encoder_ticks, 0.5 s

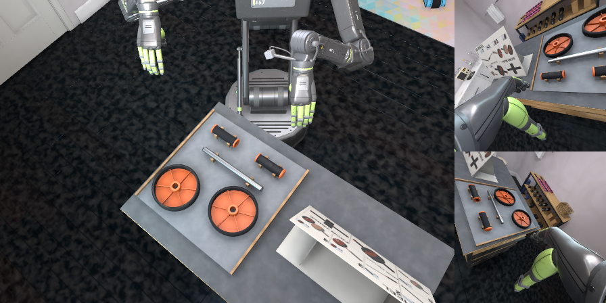R joints 54 71 -9 119 78 -106 32, 398 -370 284, 0 0 -100, 100 0 0, 96, tips 15 -12 123, 21 106 124, 4 106 125, -13 107 122, -28 104 102. L joints 64 15 -44 101 31 -109 49, 537 69 179, 0 0 -100, -100 0 0, 96, tips 15 12 123, 21 -106 124, 4 -106 125, -13 -107 122, -28 -104 102. Torso joints 377. Base. Camera 1173 -42 1156, -44 -10 -89, -5 100 -8
2663,2851,1941,3404,2931,840,2411,96,15,-12,123,21,106,124,4,106,125,-13,107,122,-28,104,102,2778,2221,1548,3201,2400,802,2601,96,15,12,123,21,-106,124,4,-106,125,-13,-107,122,-28,-104,102,377,0,0,2048

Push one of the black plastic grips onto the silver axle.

2662,2853,1943,3404,2932,840,2410,96,15,-12,123,21,106,124,4,106,125,-13,107,122,-28,104,102,2779,2221,1548,3202,2400,801,2602,96,15,12,123,21,-106,124,4,-106,125,-13,-107,122,-28,-104,102,377,46,96,1946
